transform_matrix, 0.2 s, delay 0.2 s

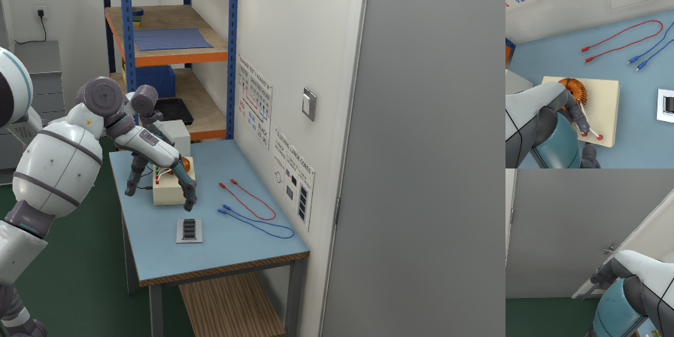R 655 -111 1303, 0 0 -100, 100 0 0, 119, tips 21 -14 152, 30 130 154, 6 130 154. L 335 593 963, -17 -42 -89, -45 -77 45, 11, tips 24 -36 133, 26 -80 136, 9 -55 93. Base. Camera 1094 -1122 1974, -19 86 -48, 97 24 4
right matrix: 0.001 1.000 0.001 0.655 1.000 -0.001 0.001 -0.111 0.001 0.001 -1.000 1.303; gripper: 0.119; thumb: 0.021 -0.014 0.152; index: 0.030 0.130 0.154; middle: 0.006 0.130 0.154
left matrix: 0.878 -0.449 -0.167 0.335 -0.475 -0.772 -0.423 0.593 0.061 0.451 -0.891 0.963; gripper: 0.011; thumb: 0.024 -0.036 0.133; index: 0.026 -0.080 0.136; middle: 0.009 -0.055 0.093
base: 0.000 0.000 0.000

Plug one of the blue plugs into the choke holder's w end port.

right matrix: 0.000 1.000 0.000 0.656 1.000 0.000 0.002 -0.111 0.002 0.000 -1.000 1.303; thumb: 0.021 -0.013 0.152; middle: 0.006 0.130 0.155
left matrix: 0.521 -0.733 -0.438 0.390 -0.853 -0.434 -0.288 0.594 0.021 0.524 -0.852 0.964; index: 0.026 -0.080 0.135
